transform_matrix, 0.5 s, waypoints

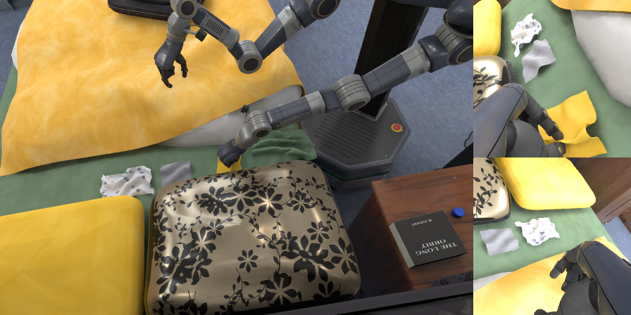R 537 -480 271, 0 0 -100, 99 -17 0, 29, tips 15 16 124, 15 77 125, 6 43 74, -10 40 66, -21 39 60. L 593 -246 27, 0 0 -100, -73 68 0, 0, tips 14 -30 124, 19 -42 123, 6 -45 63, -10 -41 57, -22 -41 52. Camera 955 196 1013, -33 -38 -86, -60 79 -12
right matrix: 0.170 0.985 -0.001 0.537 0.985 -0.170 -0.002 -0.480 -0.002 -0.001 -1.000 0.271; gripper: 0.029; thumb: 0.015 0.016 0.124; index: 0.015 0.077 0.125; middle: 0.006 0.043 0.074; ring: -0.010 0.040 0.066; little: -0.021 0.039 0.060
left matrix: -0.682 -0.731 -0.001 0.593 -0.731 0.682 -0.001 -0.246 0.002 0.000 -1.000 0.027; gripper: 0.000; thumb: 0.014 -0.030 0.124; index: 0.019 -0.042 0.123; middle: 0.006 -0.045 0.063; ring: -0.010 -0.041 0.057; little: -0.022 -0.041 0.052

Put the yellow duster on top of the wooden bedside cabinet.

right matrix: 0.170 0.985 0.000 0.537 0.985 -0.170 -0.002 -0.481 -0.002 0.001 -1.000 0.325; thumb: 0.014 0.016 0.124; index: 0.014 0.077 0.126; middle: 0.006 0.043 0.075; ring: -0.010 0.041 0.066; little: -0.021 0.040 0.060
left matrix: -0.682 -0.731 0.001 0.593 -0.731 0.682 -0.003 -0.246 0.001 -0.003 -1.000 0.082; thumb: 0.016 -0.049 0.118; index: 0.020 -0.030 0.116; middle: 0.006 -0.045 0.062; ring: -0.010 -0.043 0.056; little: -0.021 -0.041 0.052
